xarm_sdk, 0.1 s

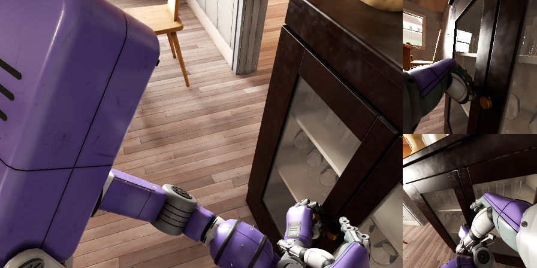R 566 -38 826, 11 76 -64, 99 -5 11, 96, tips 15 -12 123, 21 106 124, 4 106 125, -13 107 122. L 717 65 603, 80 19 -57, -13 -87 -47, 14, tips 15 -32 123, 22 -61 124, 3 -61 125, -12 -58 122. Camera 317 -173 1314, 20 64 -74, 95 -31 -1
right.set_servo_cartesian([565.8, -38.4, 826.5, 170.4, -49.2, 94.4])
right.set_gripper_position(850)
right.move_thumb(14.9, -11.9, 123.1)
right.move_index(21.1, 105.6, 124.2)
right.move_middle(3.9, 106.2, 125.3)
right.move_ring(-12.6, 106.7, 121.6)
left.set_servo_cartesian([717.4, 65.3, 602.9, -140.7, -42.1, -37.1])
left.set_gripper_position(124)
left.move_thumb(15.3, -32.2, 123.3)
left.move_index(21.6, -61.4, 124.3)
left.move_middle(3.5, -60.9, 125.5)
left.move_ring(-12.4, -57.7, 121.7)

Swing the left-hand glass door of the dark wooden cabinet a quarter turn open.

right.set_servo_cartesian([565.5, -38.3, 826.7, 170.4, -49.2, 94.5])
left.set_servo_cartesian([701.8, 66.6, 602.8, -140.6, -42.1, -39.2])
left.set_gripper_position(0)
left.move_thumb(17.4, -51.2, 116.1)
left.move_index(20.6, -51.6, 121.2)
left.move_middle(4.7, -52.4, 121.8)
left.move_ring(-12.4, -58.1, 121.7)
